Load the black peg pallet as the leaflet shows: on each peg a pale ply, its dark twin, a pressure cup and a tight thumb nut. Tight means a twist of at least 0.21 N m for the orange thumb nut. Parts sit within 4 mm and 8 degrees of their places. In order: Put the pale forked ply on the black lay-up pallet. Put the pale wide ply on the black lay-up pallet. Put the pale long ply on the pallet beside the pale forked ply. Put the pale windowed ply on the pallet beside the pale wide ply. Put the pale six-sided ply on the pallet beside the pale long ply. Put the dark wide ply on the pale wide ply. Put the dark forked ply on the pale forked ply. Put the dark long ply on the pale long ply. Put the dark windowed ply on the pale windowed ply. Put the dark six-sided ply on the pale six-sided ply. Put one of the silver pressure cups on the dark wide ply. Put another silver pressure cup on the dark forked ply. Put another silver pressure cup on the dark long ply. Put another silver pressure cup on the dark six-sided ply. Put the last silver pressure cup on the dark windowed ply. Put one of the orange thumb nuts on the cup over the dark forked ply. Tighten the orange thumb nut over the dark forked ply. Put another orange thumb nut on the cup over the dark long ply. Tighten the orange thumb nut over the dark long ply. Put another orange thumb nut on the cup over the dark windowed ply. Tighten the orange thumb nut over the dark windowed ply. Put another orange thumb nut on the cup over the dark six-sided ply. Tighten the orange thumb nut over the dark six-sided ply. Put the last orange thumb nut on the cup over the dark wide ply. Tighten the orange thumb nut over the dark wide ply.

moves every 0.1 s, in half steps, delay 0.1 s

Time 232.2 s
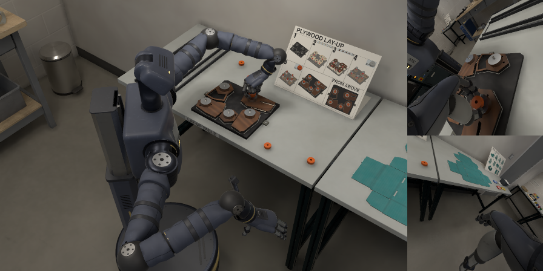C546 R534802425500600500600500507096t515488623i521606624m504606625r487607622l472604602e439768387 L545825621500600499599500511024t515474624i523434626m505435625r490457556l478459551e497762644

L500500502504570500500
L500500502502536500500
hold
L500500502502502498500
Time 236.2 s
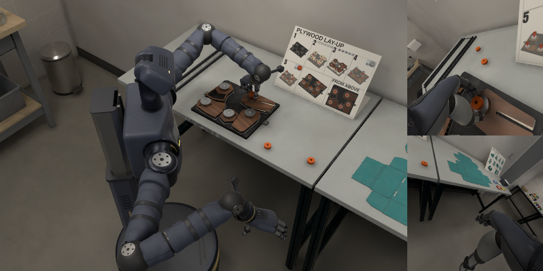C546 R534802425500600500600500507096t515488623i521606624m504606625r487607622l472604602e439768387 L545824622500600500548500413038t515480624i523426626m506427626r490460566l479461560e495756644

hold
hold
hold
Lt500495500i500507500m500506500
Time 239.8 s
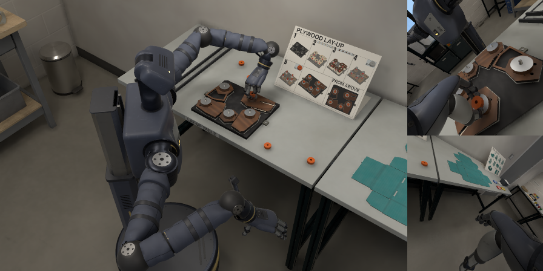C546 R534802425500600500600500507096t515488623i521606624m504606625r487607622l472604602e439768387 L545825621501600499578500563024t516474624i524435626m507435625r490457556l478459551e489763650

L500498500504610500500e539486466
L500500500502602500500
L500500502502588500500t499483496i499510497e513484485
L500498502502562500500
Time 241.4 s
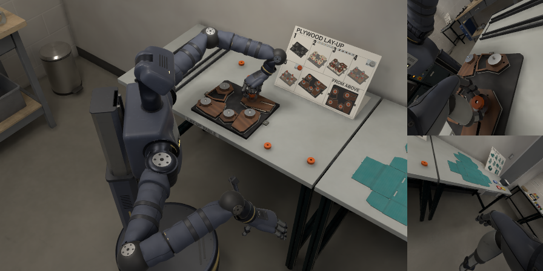C546 R534802425500600500600500507096t515488623i521606624m504606625r487607622l472604602e439768387 L545825621500600501595500531037t515480625i525428626m507428626r490458557l478459552e497761644

L500500502498388498500r500501503l501502505e440510545
L500500502498388498500t500499500r500499504l501500503
L498500500500390500500l501500502e412506548
L498500500500390500500r500500503l500500502
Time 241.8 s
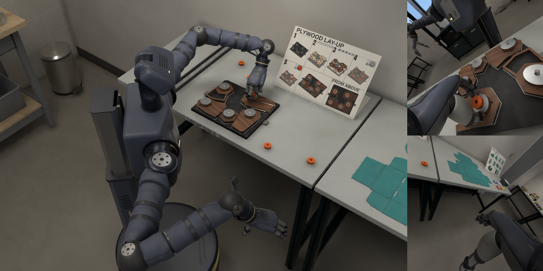C546 R534802425500600500600500507096t515488623i521606624m504606625r487607622l472604602e439768387 L545825622500600501539499592038t515480625i524427625m507427625r490459562l478460557e485764652

L500500500500388498500
L500500500500390498500r500500502
L500498500500398498500r500500502
L500500498500408498500r500501501
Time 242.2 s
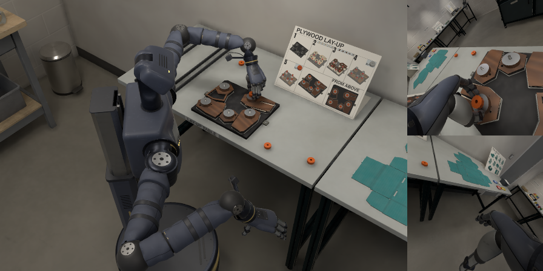C546 R534802425500600500600500507096t515488623i521606624m504606625r487607622l472604602e439768387 L545825622499600501450498586038t515479625i524427625m507427625r490459565l478460559e460768661

L500500498500414496500
L498500498500420498500
L498498498500422498500
L500498500500422498500
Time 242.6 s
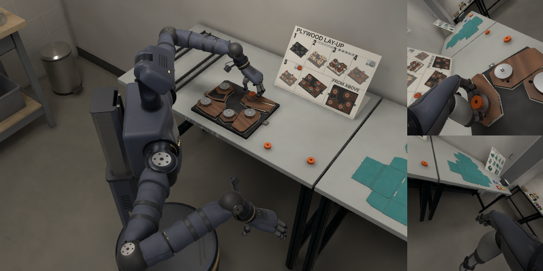C546 R534802425500600500600500507096t515488623i521606624m504606625r487607622l472604602e439768387 L545825622500600501408499540038t515479625i524427625m507427625r490460566l478460559e450770663

L502500500500424500500
L502500500500424500500
L502500500500418500500
L500500500500412500500
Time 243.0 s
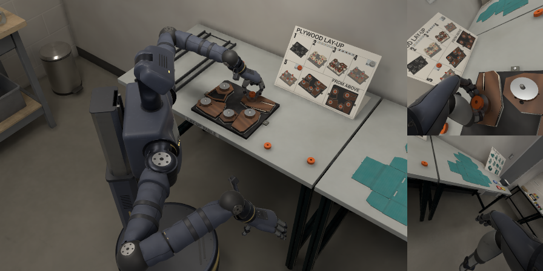C546 R534802425500600500600500507096t515488623i521606624m504606625r487607622l472604602e439768387 L545825622499600500402499482038t515479625i524427625m507427625r490460566l478460559e454770663

L500500500500404500500
L500500500500396502500e597472476
L502502500500392502500e612464461
L502500502502388502500
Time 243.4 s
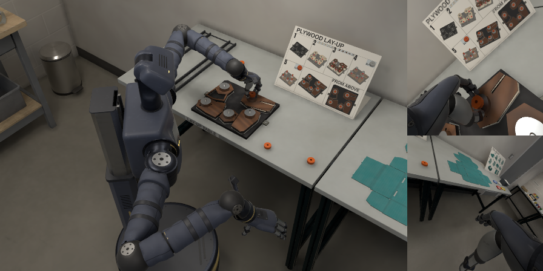C546 R534802425500600500600500507096t515488623i521606624m504606625r487607622l472604602e439768387 L545825622500600499434499425038t515479625i524427625m507427625r490460566l478460559e467766660

L500500500502388502500e602480450
L498502500500388504500e588480448
L498500500500394504500e572470449
L498498498500406502500e554462454
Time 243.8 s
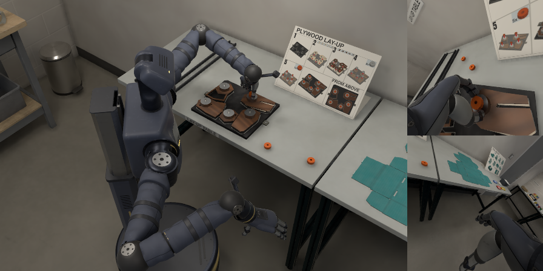C546 R534802425500600500600500507096t515488623i521606624m504606625r487607622l472604602e439768387 L545825622501600499512499401038t515479625i524427625m507427625r490460566l478460559e488761650

L498498498500428502500
L498498500500464502500
hold
hold
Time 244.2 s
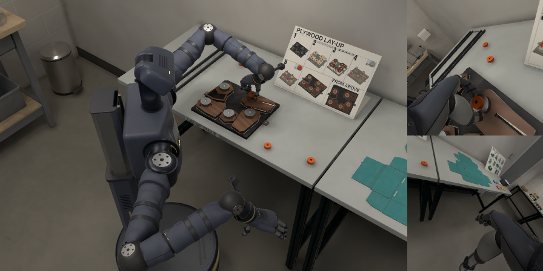C546 R534802425500600500600500507096t515488623i521606624m504606625r487607622l472604602e439768387 L545825622500600500552500415038t515479625i524427625m507427625r490460566l478460559e495757644

L500500500
Lt500494500i500504500m500505500
hold
L500500500500502500500t500495500i500504500m500505500
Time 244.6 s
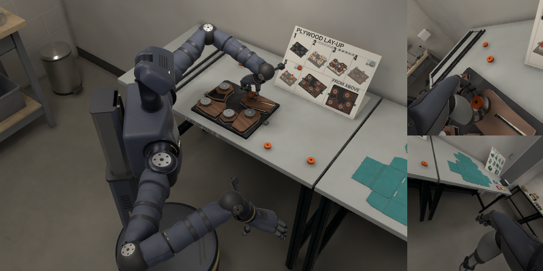C546 R534802425500600500600500507096t515488623i521606624m504606625r487607622l472604602e439768387 L545825622500600500552500415031t515476625i524430625m507431625r490460566l478460559e495757644

L500500500500504500500t500500499i500504500m500505500
L500500502500508500500m500505500
L500500502500510500500i500504501m499500500
L500500500500518500500i500504500e494490502
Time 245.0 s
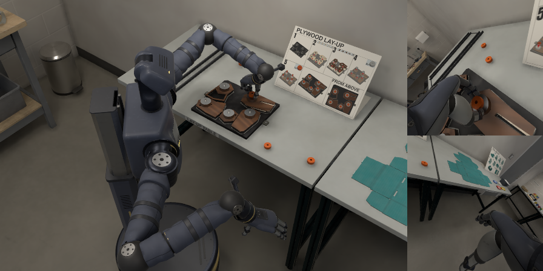C546 R534802425500600500600500507096t515488623i521606624m504606625r487607622l472604602e439768387 L545825622500600500547500412028t515477624i524433625m506434626r490460566l478460559e495757644

L500500498500534500500t500500501i500502500m500498500
L500500498500556500500t500495499i500502499m500504499l501500500
L500500500500582500500t501490498i499504498m500507498r500500497l501500498
L500500500500600500500t501489498i499505498m500507498e438500541
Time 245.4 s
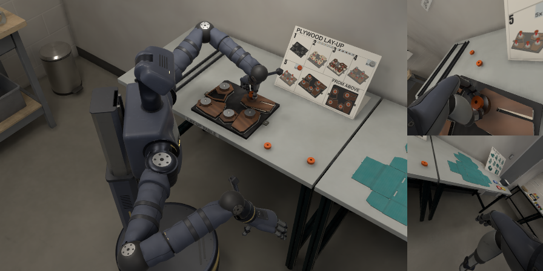C546 R534802425500600500600500507096t515488623i521606624m504606625r487607622l472604602e439768387 L545825622500600500506500400026t515475624i524434625m506434625r490460565l479460559e489756648

L500500500500608500500t501489498i499506499m500506498r500500497l501500497
L500498498500610500500t500487497i499506499m500507498r500500497
L500500500500608498500t500486496i499507498m500508497l500500498
L500500500500606498500t500485496i499508498r500500497l500500498
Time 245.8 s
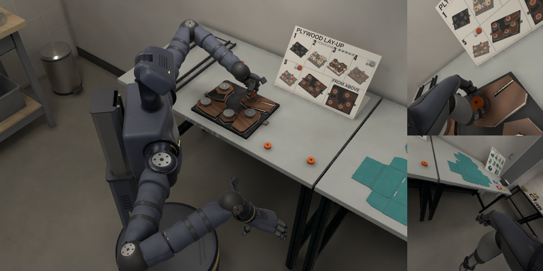C546 R534802425500600500600500507096t515488623i521606624m504606625r487607622l472604602e439768387 L545825622499600500431500428025t516474624i523435625m506435625r490460561l479460555e470761658

L500498500500600500500l500500498
L500498500500594500500r500499497l500499498
L500500500498588498500
L498500500498582500500r500499498l500499498
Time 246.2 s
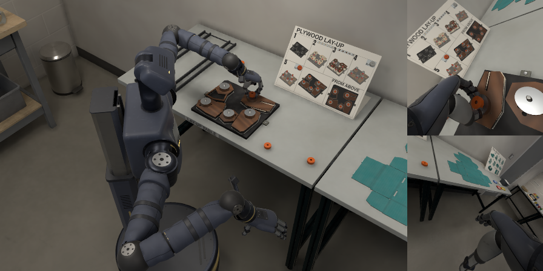C546 R534802425500600500600500507096t515488623i521606624m504606625r487607622l472604602e439768387 L545825622500600501400500493024t516474624i524435625m506435625r490459558l479459553e452769663

L498500500498578500500
L500500500498576500500
L500500500500576500500t500485496r499499499l500499499
L500500500500580500500
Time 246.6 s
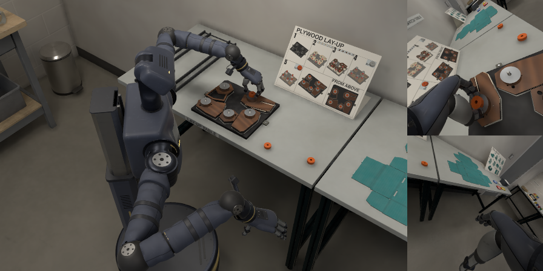C546 R534802425500600500600500507096t515488623i521606624m504606625r487607622l472604602e439768387 L545825621500600501413500549024t516474624i524435625m506435625r490459557l478459551e451770663

L500500500500582500500
L500500500500584500500r500498499
L500500500500592502500e571476485
L500500500500604502500
